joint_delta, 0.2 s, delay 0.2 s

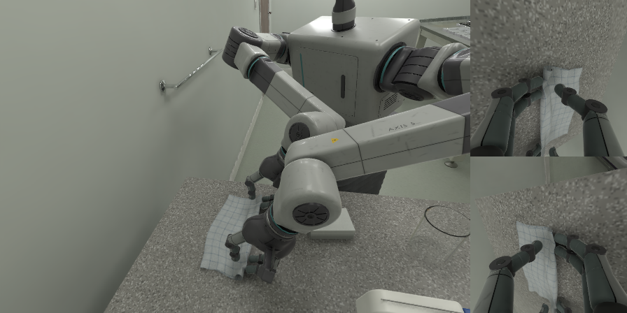R joints 118 -20 -109 78 92 -91 -39, 543 175 902, 32 -33 -89, -62 64 -46, 18, tips 0 -18 145, 12 17 147, -12 17 147. L joints 140 56 -138 109 107 -42 174, 667 297 903, 33 -33 -89, 62 -64 46, 18, tips 0 18 146, 12 -17 147, -12 -17 147. Torso joints 178. Camera 775 530 1354, -36 -72 -59, -85 51 -10

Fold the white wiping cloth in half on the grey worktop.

R524520561512538483491532t500484500i500516500m500516500 L501527576489507364494532t500516500i500484500m500484500
